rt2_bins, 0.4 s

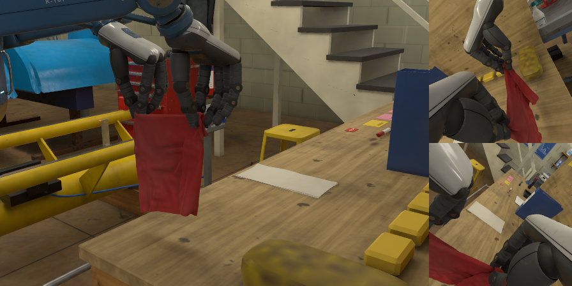R 748 -513 1151, 3 2 -100, 72 69 3, 0, tips 22 47 175, 30 67 177, 5 66 176, -17 70 173, -39 72 155. L 623 -393 1143, 4 -3 -100, -92 39 -5, 0, tips 19 -53 179, 28 -70 178, 6 -70 178, -17 -70 172, -39 -73 156. Camera 682 -1381 1345, 10 96 -28, 99 -11 -1

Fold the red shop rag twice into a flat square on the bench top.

0 128 128 128 128 128 128 255 128 128 128 128 128 128 128 128 128 128 128 128 128 128 128 128 128 128 128 128 128 255 128 128 128 128 128 128 128 128 128 128 128 128 128 128 128
